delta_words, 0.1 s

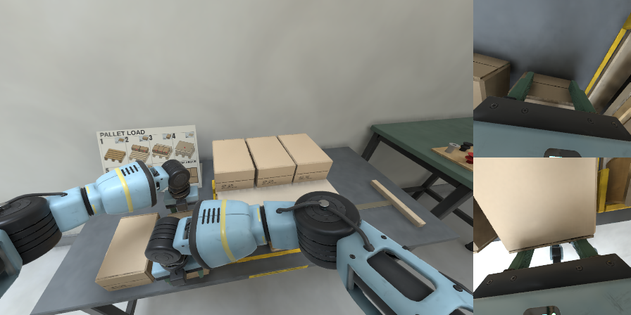R -144 560 179, 1 100 0, 98 -1 22, 71. L -190 561 387, -1 100 2, 98 0 21, 70. Base. Camera 616, 0 60 80, 100 0 0

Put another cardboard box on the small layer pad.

R left 1 up 10 away 10 tipaway 0 close 1 L right 5 up 9 near 10 tipnear 1 close 1 B500500500
